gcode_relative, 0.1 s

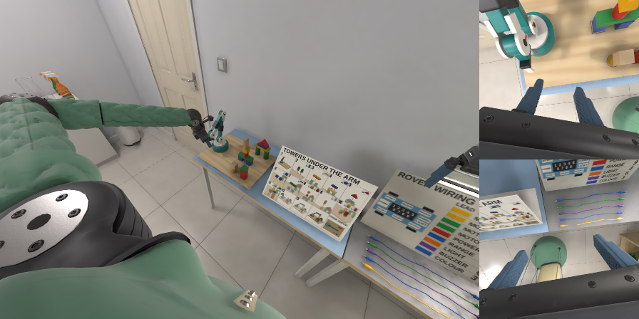R 644 -301 1157, 0 0 -100, 0 -100 0, 110. L 666 625 912, 34 0 -94, -45 -88 -16, 52. Base. Head 33 44. Camera 130 47 1513, 60 39 -70, 55 -84 0

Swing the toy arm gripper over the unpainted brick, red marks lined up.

T2 G91 G1 X7.5 Y9.4 Z-0.7 A-2.0 B-1.7 C3.1 S51.9
